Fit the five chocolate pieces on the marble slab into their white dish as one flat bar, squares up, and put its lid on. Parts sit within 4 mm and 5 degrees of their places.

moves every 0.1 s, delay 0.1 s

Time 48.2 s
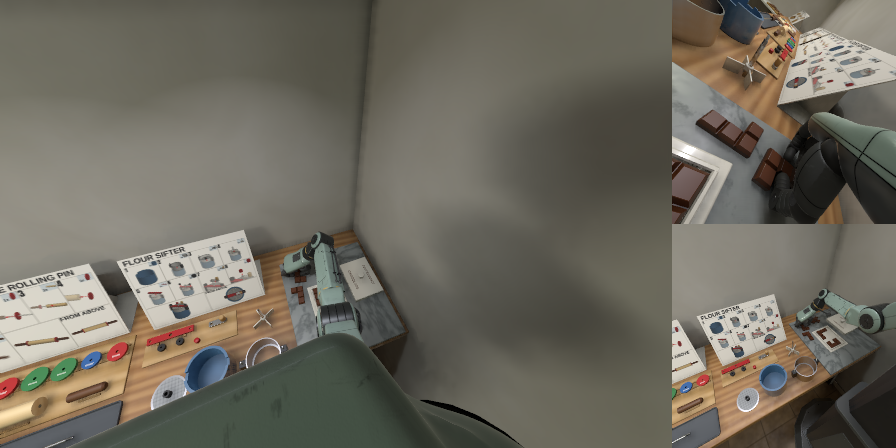C547 R458725385498599514401500487010t522535628i524575630m508553588r487549579e502645304 E567547

Rt500503499m500500496r500500497
Rt500504499i501495499m500500496r500500497
R500498500t500505498i501494498m500500496r500500497
R500494500t500506498i501493498m500500496r500501497
R500489500i501493497m500500496r500501497
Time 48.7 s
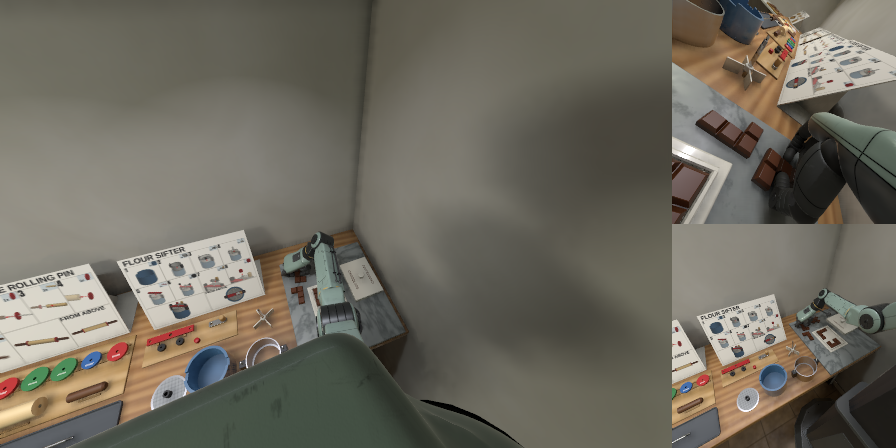C547 R458725385498599514401500487009t523536629i524574631m508553582r487549573e502646304 E567547

R500486500
R500486500m500501497r500501497
R500488499
R500494499
R500498500r500501499
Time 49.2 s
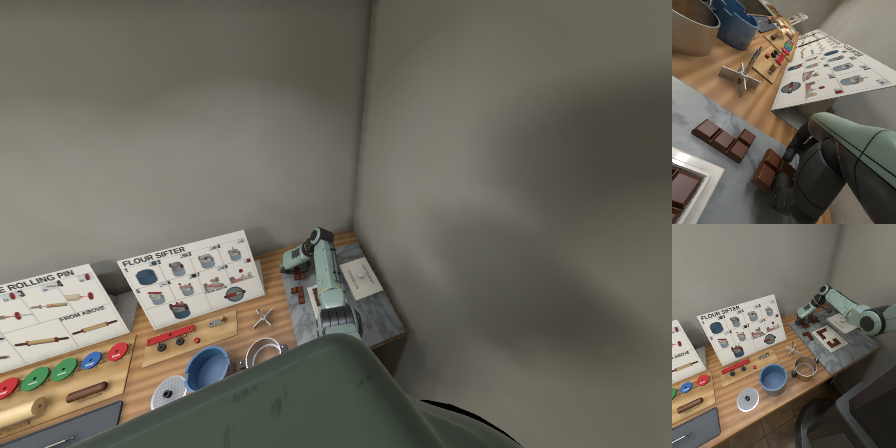C547 R458718385498599514401500487009t522535629i524574631m508554576r487550568e502647302 E567547

hold
hold
R503498497500506500500
R507496495500513500500
R511495491500520500500
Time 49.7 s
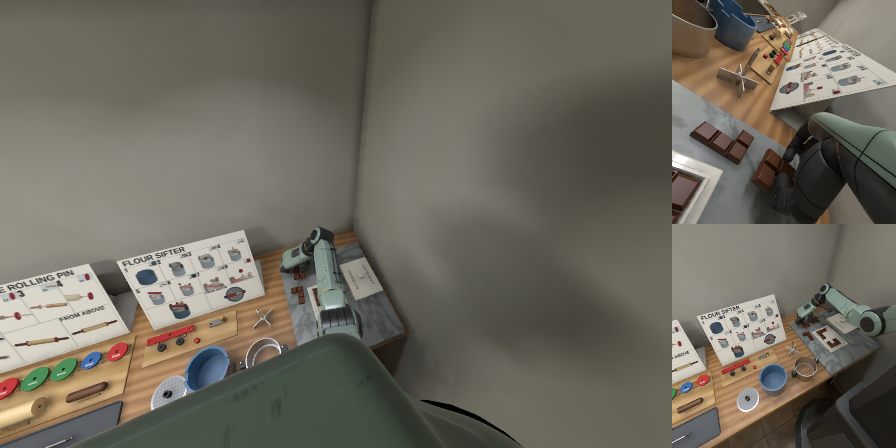C547 R459717385499599514400500491009t522535629i524574631m508554576r487551568e503648300 E567547

R514494489500525500500
R516495488500528500500
R517496488500531500500
R517497488499532500500
R517497488500532500500
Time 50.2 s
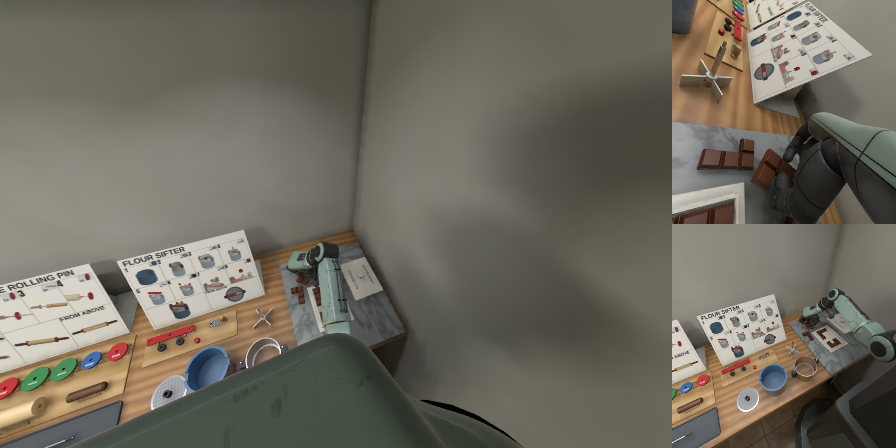C547 R467714379505599512408500539009t522535629i524574631m508554576r487551568e506660280 E567547

R517498488500532499500
R517499488500532499500
R517499488500532499500
R518500488500532499500
R518500488500532500500
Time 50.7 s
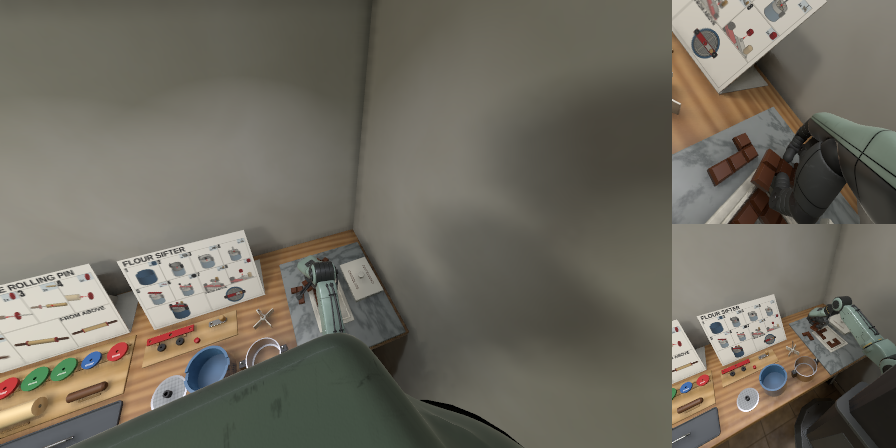C547 R477713372511599506448501586009t522535629i524574631m508554576r487551568e508666262 E567547

R518501488500532500500
R518501489500531499500
R518502488499531499500
R518503488499532499500
R518503488499532499500
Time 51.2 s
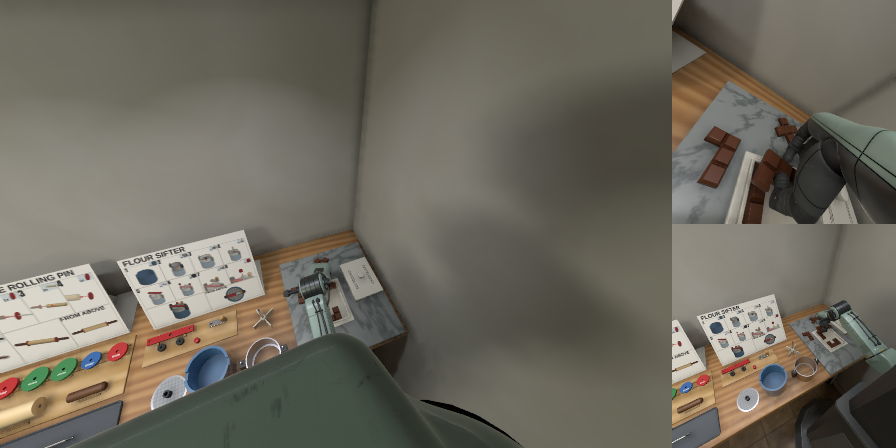C547 R487713365511599499507500600009t522535629i524574631m508554576r487551568e508667254 E567547

R518503488499532499500
R518504488499532499500
R518505488499532499500
R518505489498532499500
R519505488498532499500
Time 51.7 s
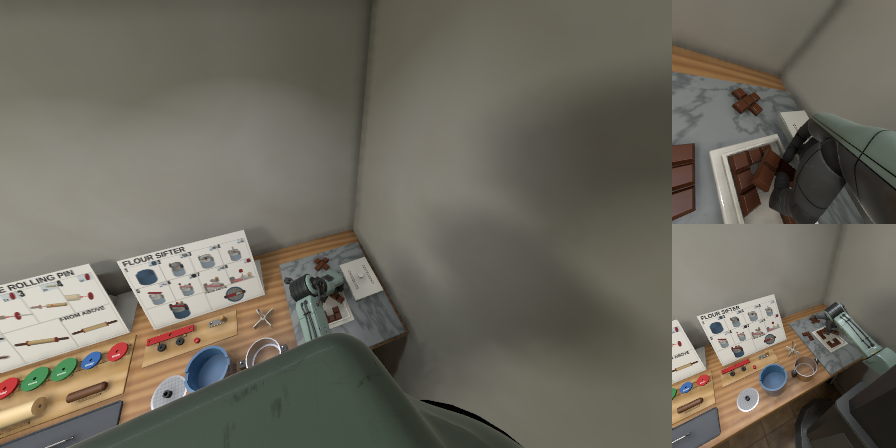C547 R497715358507599493564501577009t522535629i524574631m508554576r487551568e507667255 E567547

R519505488499532499500
R515505490499526499500
R510504493498518499500
R505502496498510499500
hold
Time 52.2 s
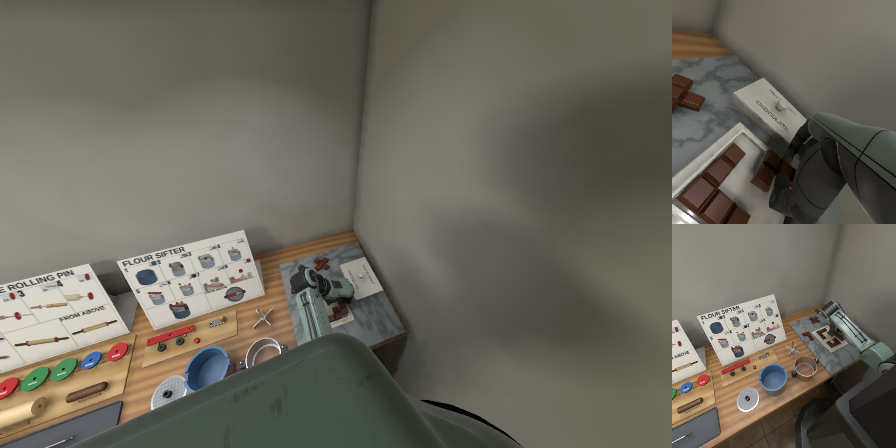C547 R506718352503599489594501535009t522535629i524574631m508554576r487551568e505666262 E567547

hold
R499502500500500500500
R499504500501500501500
R500505500
R500505500501500500500
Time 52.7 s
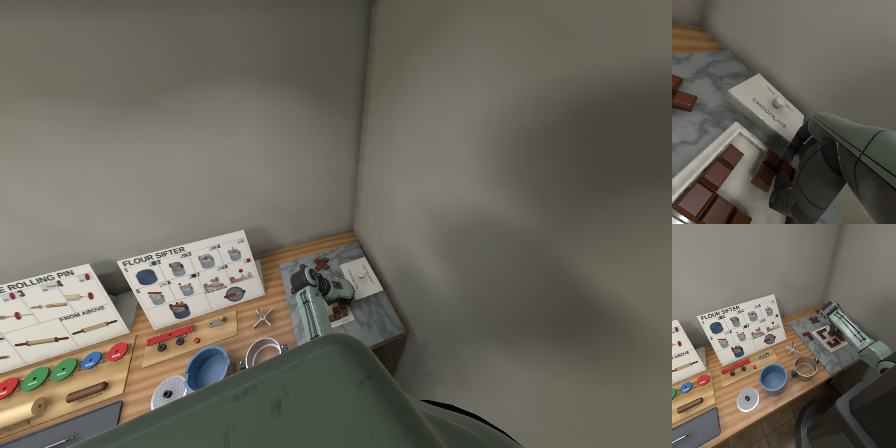C547 R506719352503599489595501532009t522535629i524574631m508554576r487551568e505665263 E567547

R500505500
R500505500
R501504499
hold
hold
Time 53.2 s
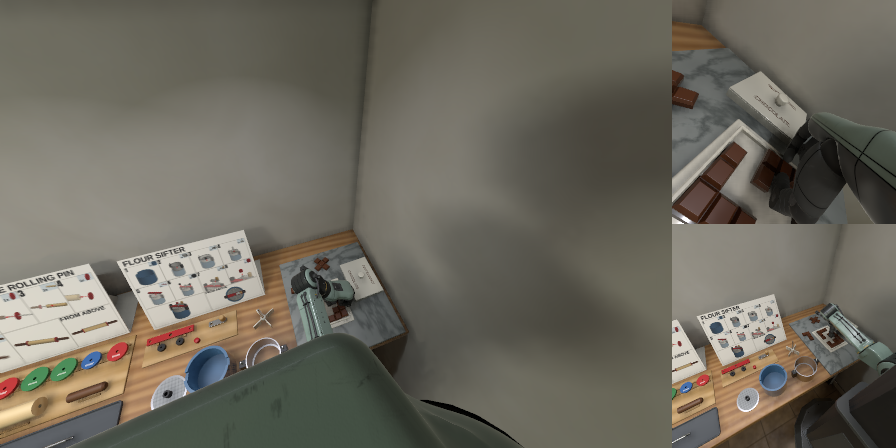C547 R506721352503599490595501532009t522535629i524574630m508554576r487551568e505666262 E567547

hold
R500502499t500503499i500497499
Rt500501500i500500501
Rt500499500i500501500
R500501500
Rt500498499i500502500
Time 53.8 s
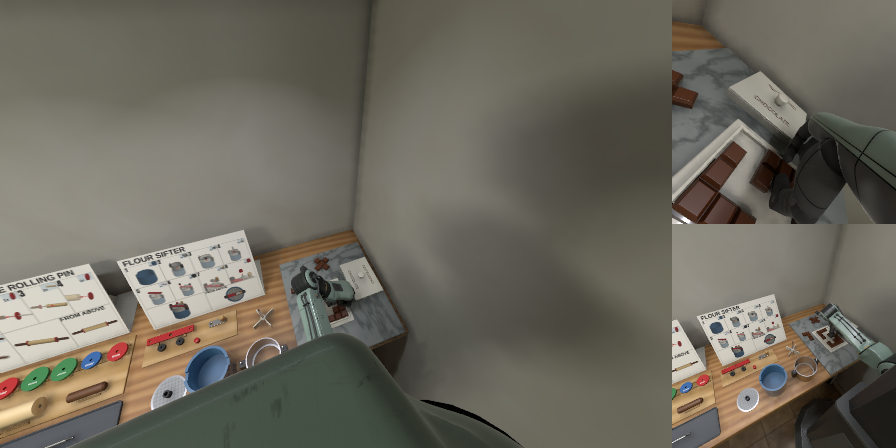C547 R506721352503599490595501532010t522535630i524574630m508554576r487551568e505666262 E567547

R500499500t500498500i499503501
R501493500t500495500i499507501m500500501r500500501
R500488501500499500500t500493500i498511500m500499506r500498505
R497486507500494500500t500491500i499511500m500500507r500499506
R493487515501487500500t500493500i499508500m500500507r500499506
